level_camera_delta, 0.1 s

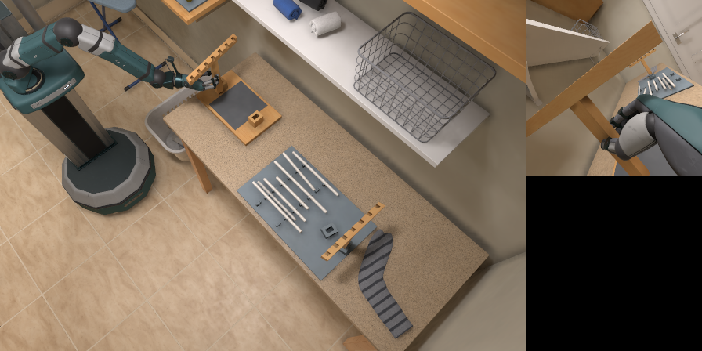R -238 1324 1062, 78 20 59, 61 0 -79, 11, tips 16 33 124, 22 59 125, 4 59 125. Base. Camera 1531, -2 91 41, 100 3 0

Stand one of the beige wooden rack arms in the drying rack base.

R497503535500495500489t505540479i498474487m501485492 B500500500
